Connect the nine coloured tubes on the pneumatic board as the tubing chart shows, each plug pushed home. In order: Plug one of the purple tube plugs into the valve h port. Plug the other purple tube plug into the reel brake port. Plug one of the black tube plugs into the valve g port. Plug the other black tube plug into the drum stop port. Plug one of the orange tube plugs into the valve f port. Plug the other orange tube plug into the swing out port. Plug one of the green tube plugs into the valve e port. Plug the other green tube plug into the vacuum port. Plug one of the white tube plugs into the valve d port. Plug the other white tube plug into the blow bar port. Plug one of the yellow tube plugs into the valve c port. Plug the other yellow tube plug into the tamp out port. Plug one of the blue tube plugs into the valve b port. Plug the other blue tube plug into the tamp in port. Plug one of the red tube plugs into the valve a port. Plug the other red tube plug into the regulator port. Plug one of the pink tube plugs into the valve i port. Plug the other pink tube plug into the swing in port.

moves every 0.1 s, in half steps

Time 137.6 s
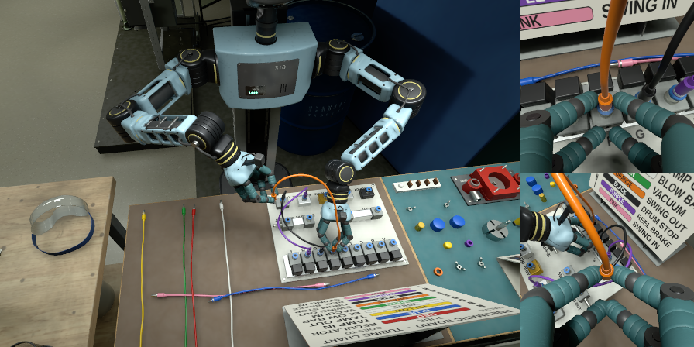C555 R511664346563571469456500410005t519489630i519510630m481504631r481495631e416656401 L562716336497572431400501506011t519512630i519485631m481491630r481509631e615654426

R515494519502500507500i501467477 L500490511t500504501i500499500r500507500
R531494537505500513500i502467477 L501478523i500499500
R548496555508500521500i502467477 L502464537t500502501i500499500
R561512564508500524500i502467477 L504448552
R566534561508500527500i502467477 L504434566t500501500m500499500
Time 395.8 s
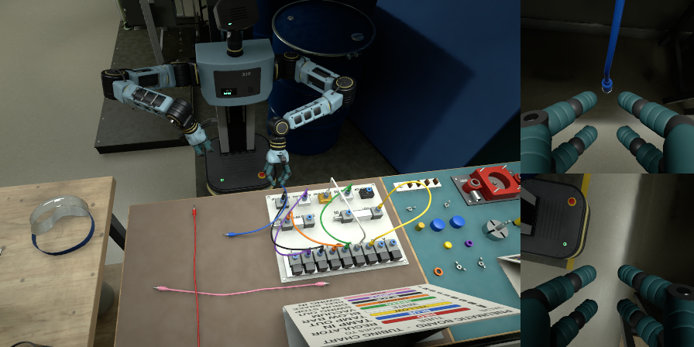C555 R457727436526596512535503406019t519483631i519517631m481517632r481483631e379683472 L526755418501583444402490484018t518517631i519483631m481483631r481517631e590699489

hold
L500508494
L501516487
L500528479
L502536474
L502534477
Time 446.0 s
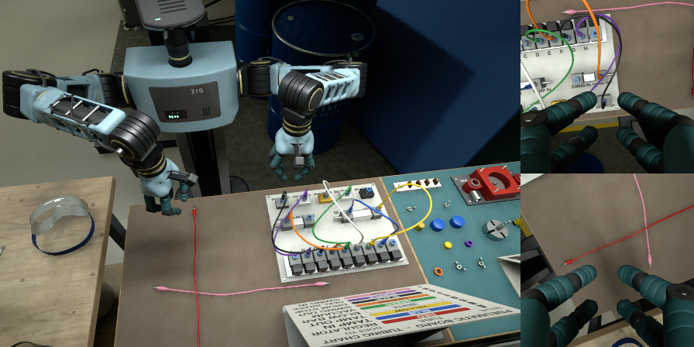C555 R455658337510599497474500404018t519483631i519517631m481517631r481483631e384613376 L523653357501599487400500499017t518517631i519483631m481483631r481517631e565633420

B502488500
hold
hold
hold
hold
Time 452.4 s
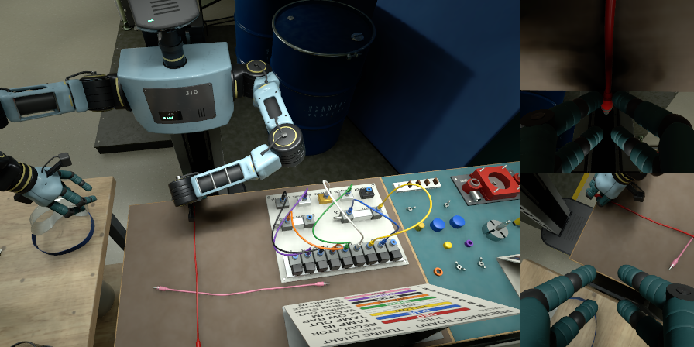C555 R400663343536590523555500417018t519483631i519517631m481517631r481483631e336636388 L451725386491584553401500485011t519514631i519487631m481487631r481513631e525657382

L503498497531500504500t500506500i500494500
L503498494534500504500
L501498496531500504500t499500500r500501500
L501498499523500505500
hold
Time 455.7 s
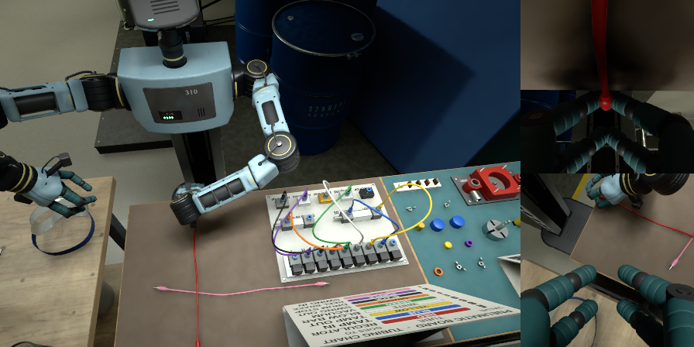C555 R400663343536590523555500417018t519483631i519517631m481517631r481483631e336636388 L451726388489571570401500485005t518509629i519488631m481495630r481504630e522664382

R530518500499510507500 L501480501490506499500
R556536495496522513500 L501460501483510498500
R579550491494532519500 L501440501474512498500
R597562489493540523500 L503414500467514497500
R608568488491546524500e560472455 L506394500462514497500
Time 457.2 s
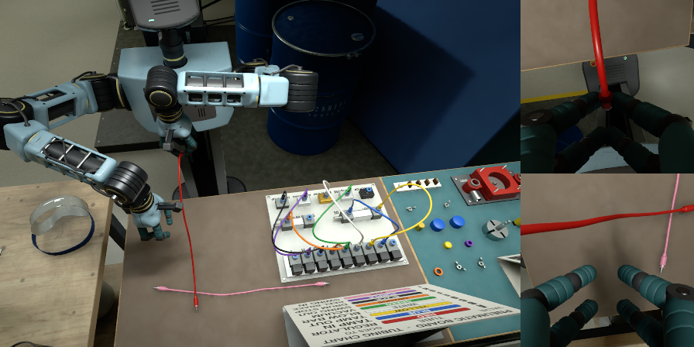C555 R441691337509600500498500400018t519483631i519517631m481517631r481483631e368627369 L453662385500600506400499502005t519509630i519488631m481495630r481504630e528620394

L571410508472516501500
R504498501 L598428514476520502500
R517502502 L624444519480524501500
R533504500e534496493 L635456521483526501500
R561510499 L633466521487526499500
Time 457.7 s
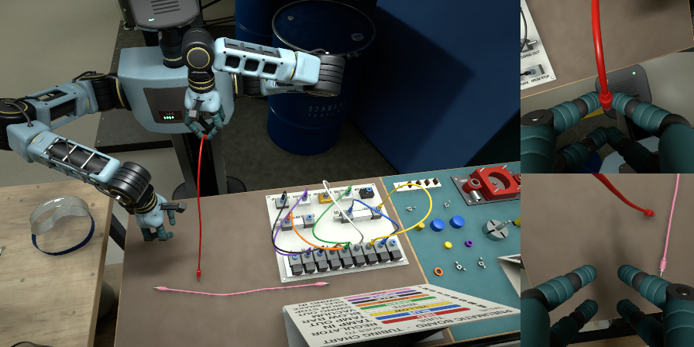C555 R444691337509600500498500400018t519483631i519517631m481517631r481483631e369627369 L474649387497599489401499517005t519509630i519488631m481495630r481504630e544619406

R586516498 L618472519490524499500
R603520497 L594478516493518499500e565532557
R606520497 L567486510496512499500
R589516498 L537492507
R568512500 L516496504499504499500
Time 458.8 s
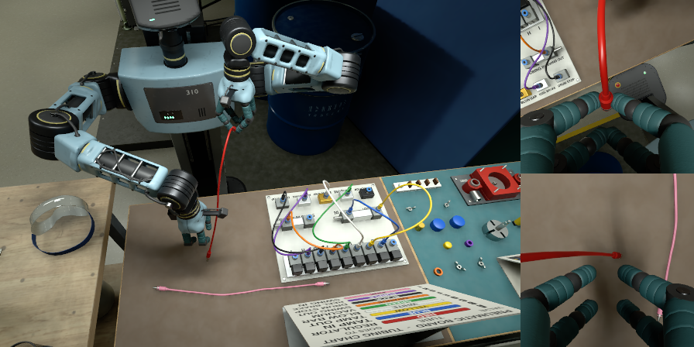C555 R467696336509600500498500400018t519483631i519517631m481517631r481483631e392630365 L491645389496599485404500528005t518509630i519488630m481495630r481504630e558626417

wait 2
R493500502 L494498503
L493500502
hold
R496498502
L497498503
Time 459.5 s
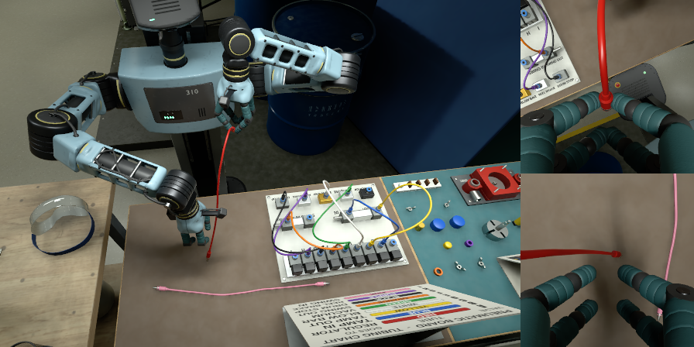C555 R466696335509600500498500400018t519483631i519517631m481517631r481483631e391630365 L490646389496599485404500528005t518509630i519488630m481495630r481504630e558625417

hold
hold
hold
hold
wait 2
R497502497500492500500
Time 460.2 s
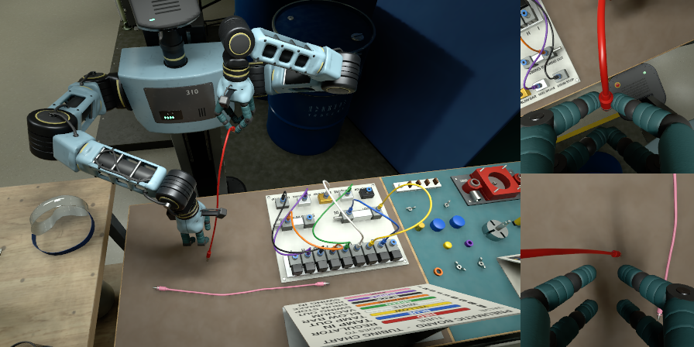C555 R466695335509600500498500400018t519483631i519517631m481517631r481483631e391630365 L490645389496599485404500528005t518509630i519488630m481495630r481504630e558625417

R497506494501482499500
R495512487503466497500
R492516482503450494500e500526492 Lt500480490i501535475
R492522476504438493500e501534490
R492524473504432490500e505536488
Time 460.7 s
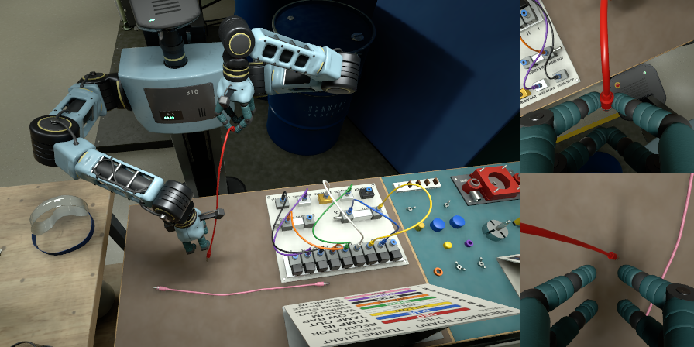C555 R466698332511599505527502404018t519483631i519517631m481517631r481483631e391634364 L490645389496599485404500528005t518510630i519489630m481495630r481504630e558626417

R493524475505428491500
R495526473504428490500
R496526475504426490500
R498526476504428490500
R499528477504430493500
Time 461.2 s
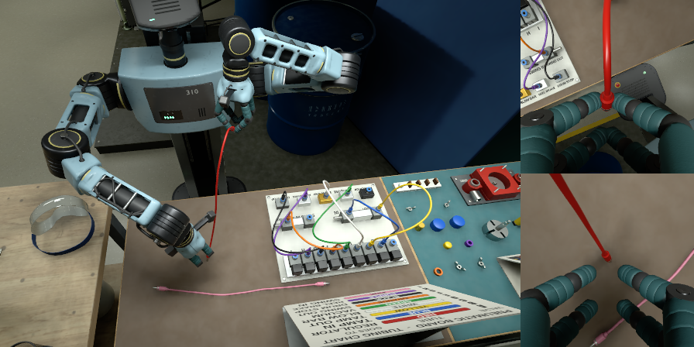C555 R465704327513598515570502429018t519483631i519517631m481517631r481483631e394643362 L490645389496599485404500528005t518510630i519489630m481495630r481504630e558625417

R501532482504434493500
R502540489503446494500
R503546497501458496500
R503544503500476497500
R500538506e510516501
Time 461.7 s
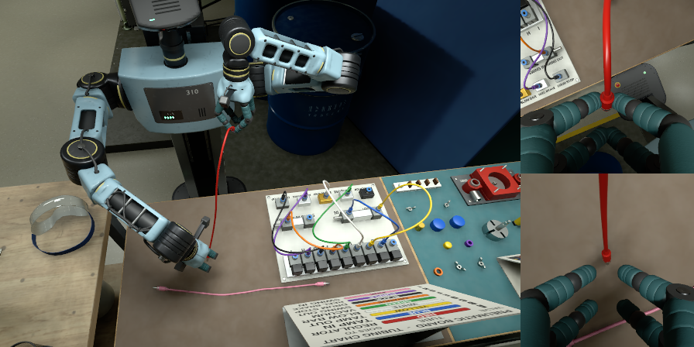C555 R466712325510597521589501455018t519483631i519517631m481517631r481483631e401651362 L490645389496599485404500528005t518510630i519489630m481495630r481504630e558625417

R500524506499496499500
R499512504
hold
hold
hold
R499512504501500499500
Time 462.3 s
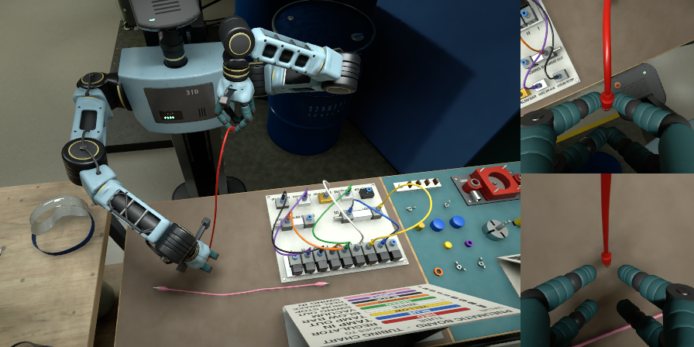C555 R466715325510597520590500456018t519483631i519517631m481517631r481483631e401651362 L490645389496599485404500528005t518510630i519489630m481495630r481504630e558625417

R499526507501498496500
R499546510
R500554511501498496500
R502552513
R502540510500500497500
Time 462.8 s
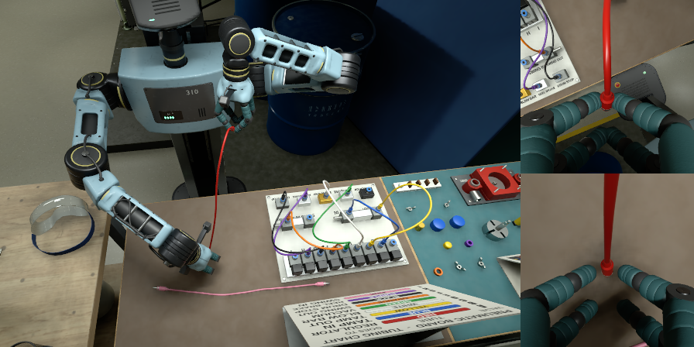C555 R467724327512597522590498457018t519483631i519517631m481517631r481483631e401656361 L490645389496599485404500528005t518510630i519489630m481495630r481504630e558625417

R500524508
hold
hold
Rt500504500i500494500m500495500r500505500
hold
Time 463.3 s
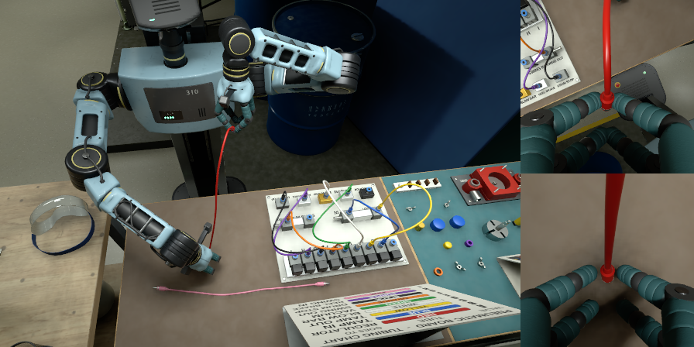C555 R467726327513597521590498457014t519485631i519515631m481515631r481485631e400657361 L490645389496599485404500528005t518510630i519489630m481495630r481504630e558625417

Rt500504500i500494500r500505500
Rt500504500i500494500m500495500r500505500
Rt500499500i500499499m500495500r500505500
Rm500495500r500505500
Rm500495500r500505500
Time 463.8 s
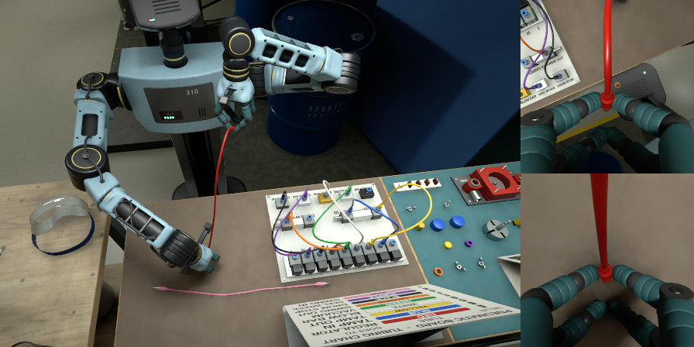C555 R467726327513597521590498457011t519485631i519512631m481508631r481492631e400657361 L490645389496599485404500528005t518510630i519489630m481495630r481504630e558625417

Rt500501500i500498500m500499500r500501500
Rt500510496i500484493m500487493r500513493
Rt500519491i500472484m500475483r500525483
Rt500524487i500465476m500468476r500532476
hold
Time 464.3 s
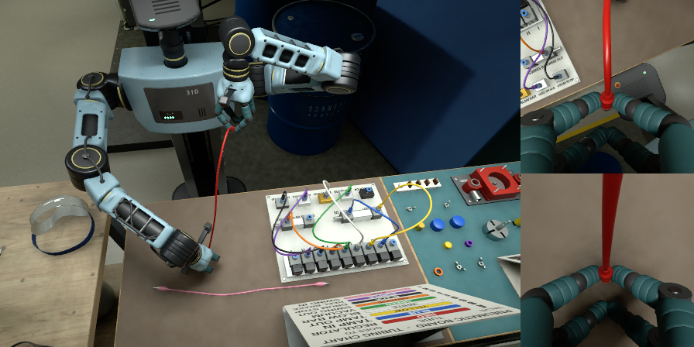C555 R467726327513597521590498457005t519488630i519510630m481505629r481495630e400657361 L490645389496599485404500528005t518510630i519489630m481495630r481504630e558625417

Rt499522489
Rm500470478
hold
hold
R499486501
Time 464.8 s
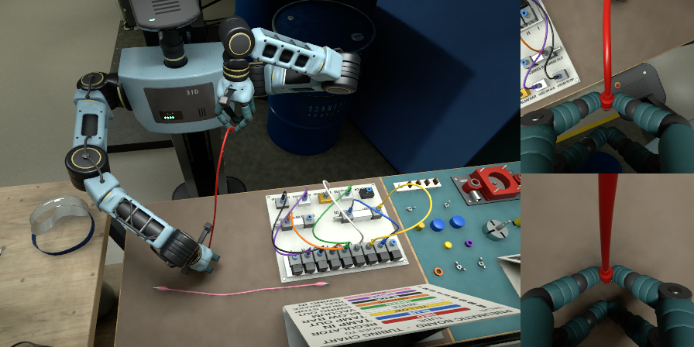C555 R467726327513597521590498457005t518488630i519510630m481505629r481495630e400657361 L490645389496599485404500528005t518510630i519489630m481495630r481504630e558625417

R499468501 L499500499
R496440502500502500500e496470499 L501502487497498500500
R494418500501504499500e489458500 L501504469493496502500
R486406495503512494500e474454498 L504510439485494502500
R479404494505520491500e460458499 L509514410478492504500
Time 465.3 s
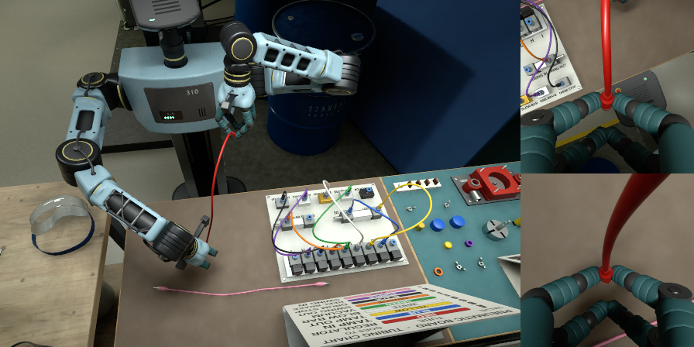C555 R466713327515597521588497453005t518488630i519510630m481505629r481495630e398651361 L491646383495598480403500526005t518510630i519489630m481495630r481504630e558626416

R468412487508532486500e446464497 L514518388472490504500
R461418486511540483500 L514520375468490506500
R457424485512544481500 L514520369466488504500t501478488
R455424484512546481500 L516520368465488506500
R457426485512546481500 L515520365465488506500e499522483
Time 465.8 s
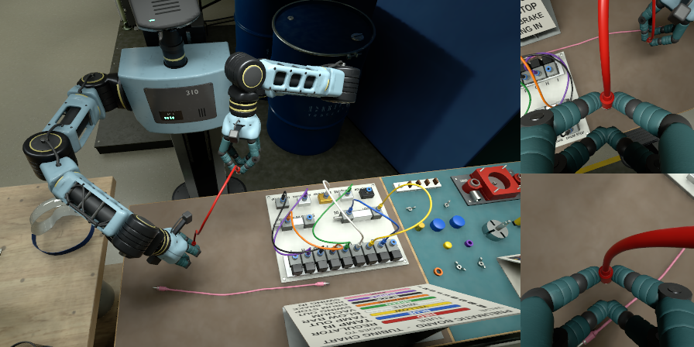C555 R459697323532592521571491430005t518488630i519510630m481505629r481495630e384645361 L494651357494592461402501518005t519510630i519489630m481495630r481504630e558631413

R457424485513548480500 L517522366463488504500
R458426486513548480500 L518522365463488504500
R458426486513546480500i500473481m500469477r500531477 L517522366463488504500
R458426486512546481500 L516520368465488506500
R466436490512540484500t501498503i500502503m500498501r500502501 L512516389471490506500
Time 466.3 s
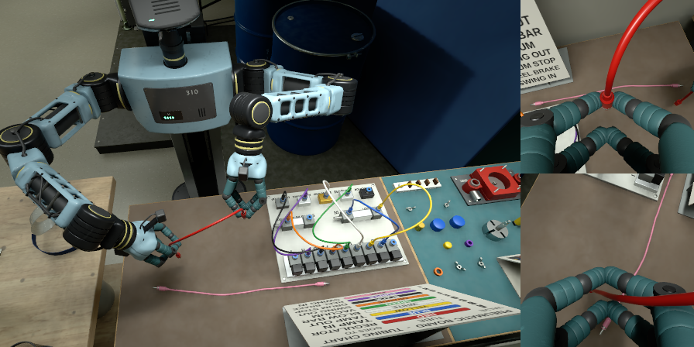C555 R452682320550585515543490410000t518493628i519503628m481505630r481495630e370642364 L498655329495581441400501510005t519510630i519489630m481495630r481504630e557636408

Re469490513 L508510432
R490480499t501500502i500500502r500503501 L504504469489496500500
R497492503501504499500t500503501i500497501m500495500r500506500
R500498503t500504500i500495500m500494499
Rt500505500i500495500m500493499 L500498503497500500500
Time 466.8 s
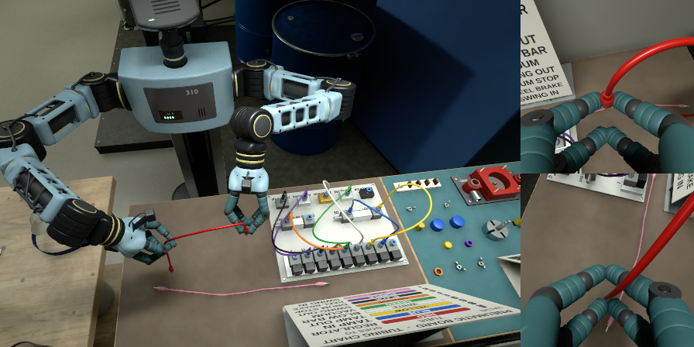C555 R450678319554583513535491407000t519492632i519505632m481507633r481494633e365640366 L499656323496577436400501507005t519510630i519489630m481495630r481504630e556637406

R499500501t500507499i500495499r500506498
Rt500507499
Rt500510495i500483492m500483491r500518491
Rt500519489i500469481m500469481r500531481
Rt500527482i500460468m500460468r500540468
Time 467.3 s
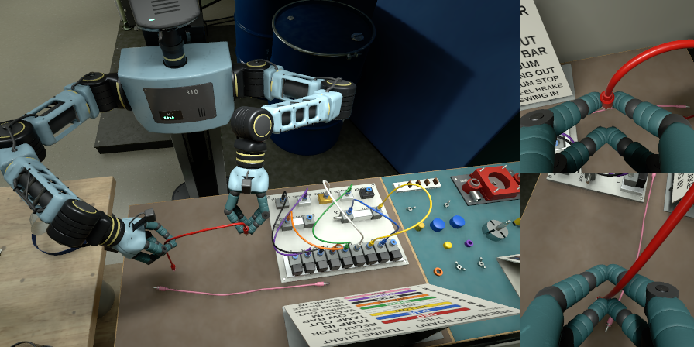C555 R450678319554583513535491407000t519495632i519505633m481505633r481495633e365640366 L499656323496576436400501507005t519510630i519489630m481495630r481504630e556637407

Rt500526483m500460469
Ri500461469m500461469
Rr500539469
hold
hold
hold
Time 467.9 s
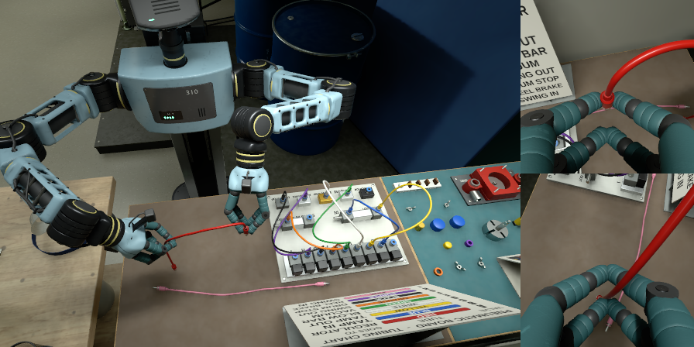C555 R450678319554583513535491407000t519496631i519505633m481505633r481495633e365640366 L499656323496576436400501507005t519510630i519489630m481495630r481504630e556637407

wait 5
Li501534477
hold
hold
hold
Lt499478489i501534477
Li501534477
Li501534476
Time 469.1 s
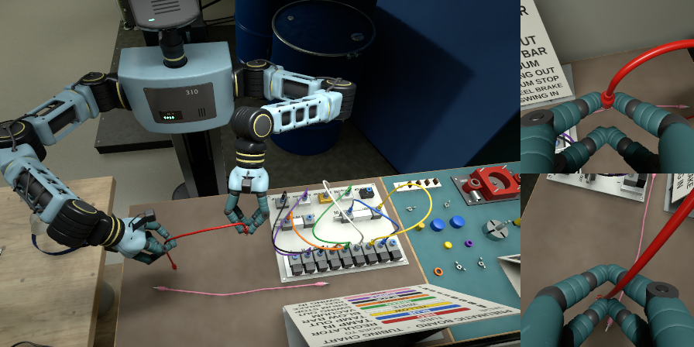C555 R450678319554583513535491407000t519496631i519505633m481505633r481495633e365640366 L499656323496576436400501507005t518510631i519489630m481495630r481504630e556637407

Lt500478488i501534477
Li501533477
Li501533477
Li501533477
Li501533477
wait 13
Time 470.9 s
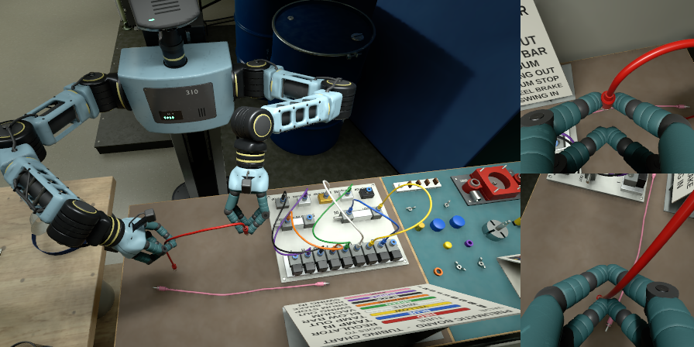C555 R450678319554583513535491407000t519496631i519505633m481505633r481495633e365640366 L499656323496576436400501507005t518511630i519489630m481495630r481504630e556637407

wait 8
R499502507499500501500 L499498513503500500500
R501506514499498504500 L495496526506502500500
R501514523498496509500 L492490547510504498500
R503518532498496511500 L489488568515506498500
R503526541496494516500 L487484588520508496500
